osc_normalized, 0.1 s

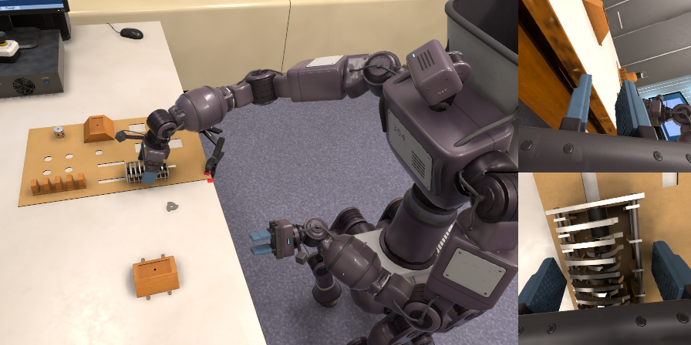R 846 -353 813, 35 0 -94, -2 -100 0, 94. L 597 1 803, 100 -1 1, -1 -49 87, 29. Camera 869 633 1734, -27 -67 -69, -95 30 8

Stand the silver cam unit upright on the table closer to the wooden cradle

[0.003, 0.000, -0.010, 0.002, 0.004, 0.000, -1.00, 0.000, 0.000, 0.000, 0.000, 0.000, 0.000, 0.39]
